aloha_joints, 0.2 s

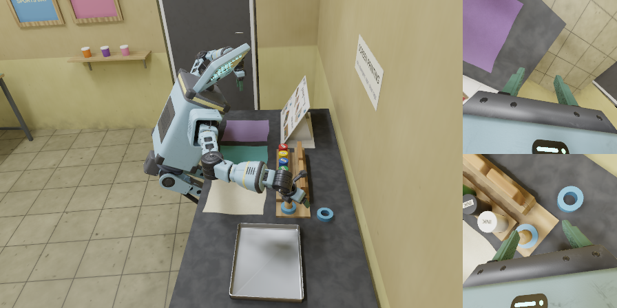R joints 109 104 -75 66 122 -80 -69, 355 -737 96, 45 26 -86, 50 -87 0, 87. L joints 155 66 -98 123 -68 100 -121, 402 301 183, 0 0 -100, 0 100 0, 60. Torso joints 309. Base. Camera -110 -1704 1112, 16 80 -58, 96 -26 -9
[2.709, 1.144, -1.716, 2.151, -1.182, 1.748, -2.116, 0.54, 1.894, 1.806, -1.308, 1.154, 2.122, -1.395, -1.202, 0.79, 0.309, 0.000, 0.000, 0.000]

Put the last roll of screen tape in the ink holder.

[2.709, 1.145, -1.716, 2.151, -1.182, 1.747, -2.116, 0.54, 1.875, 1.772, -1.287, 1.142, 2.081, -1.319, -1.056, 0.78, 0.309, 0.000, 0.000, 0.000]
